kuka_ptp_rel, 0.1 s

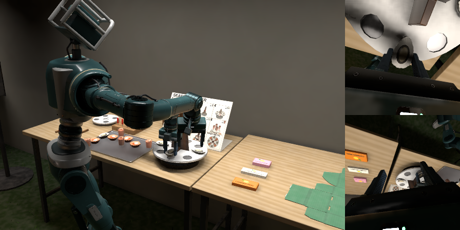R joints 105 82 -111 115 -80 68 -36, 401 -330 1012, 13 29 -95, -91 42 0, 82. L joints 51 -2 -69 73 46 -95 104, 435 -63 850, 0 0 -100, 63 -78 0, 44. Torso joints 461. Base. Camera -181 -1388 1543, 40 86 -32, 90 -43 0

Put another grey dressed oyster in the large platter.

L: PTP_REL {A1 -0.04, A2 0.01, A3 -0.02, A4 -0.34, A5 -0.05, A6 0.27, A7 -0.24}
L: GRIP(41.5)
